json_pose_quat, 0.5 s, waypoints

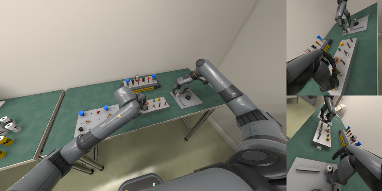R 573 -396 56, 1 4 -100, 37 93 4, 34, tips 17 12 124, 27 80 125, 6 44 75, -13 40 67. L 496 -94 59, 2 -3 -100, -80 60 -4, 5, tips 17 -30 107, 25 -57 109, 6 -45 64, -14 -43 56. Base. Head -14 45. Camera 129 -19 534, 69 -17 -71, -24 -97 0
{"right": {"position": [0.573, -0.396, 0.056], "rotation": [0.001, -0.190, -0.982, -0.018], "gripper": 0.034, "thumb": [0.017, 0.012, 0.124], "index": [0.027, 0.080, 0.125], "middle": [0.006, 0.044, 0.075], "ring": [-0.013, 0.040, 0.067]}, "left": {"position": [0.496, -0.094, 0.059], "rotation": [0.003, -0.445, 0.895, -0.019], "gripper": 0.005, "thumb": [0.017, -0.030, 0.107], "index": [0.025, -0.057, 0.109], "middle": [0.006, -0.045, 0.064], "ring": [-0.014, -0.043, 0.056]}, "base": [0.000, 0.000, 0.000], "head": [-0.239, 0.784]}

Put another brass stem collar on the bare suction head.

{"right": {"position": [0.574, -0.396, 0.041], "gripper": 0.025, "thumb": [0.017, 0.018, 0.124], "index": [0.025, 0.071, 0.126], "middle": [0.006, 0.044, 0.074], "ring": [-0.013, 0.040, 0.066]}, "left": {"position": [0.496, -0.093, 0.043], "rotation": [0.003, -0.447, 0.894, -0.019], "gripper": 0.007, "thumb": [0.017, -0.029, 0.107], "index": [0.025, -0.058, 0.109], "ring": [-0.013, -0.043, 0.056]}}
